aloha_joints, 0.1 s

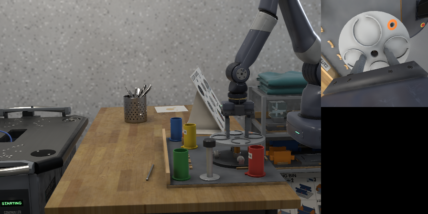R joints -10 36 114 0 30 101, 389 58 110, 0 0 -100, -100 2 0, 58. Torso joints 520. Base. Camera 752 1704 534, -5 -98 -19, -100 6 -3
[-0.171, 0.622, 1.988, 0.002, 0.527, 1.755, 0.53, 0.520, 0.000, 0.000, 0.000]

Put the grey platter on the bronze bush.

[-0.183, 0.632, 1.983, -0.002, 0.524, 1.792, 0.46, 0.520, 0.000, 0.000, 0.000]
